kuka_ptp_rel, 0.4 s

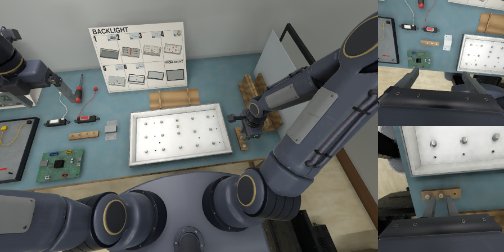R joints 13 27 -8 130 -42 22 -70, 320 -293 52, -1 1 -100, 100 -1 -1, 26. L joints 2 3 -5 94 -20 81 -4, 388 339 334, 0 0 -100, 0 -100 0, 110. Torso joints 541. Base. Head -8 62. Camera 36 -10 736, 47 -7 -88, -15 -99 0

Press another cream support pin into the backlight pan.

R: PTP_REL {A1 -1.07, A2 3.96, A3 -2.79, A4 -0.30, A5 -2.78, A6 -4.07, A7 2.69}
L: PTP_REL {A1 0.00, A2 -0.05, A3 0.00, A4 0.05, A5 0.00, A6 -0.01, A7 0.00}
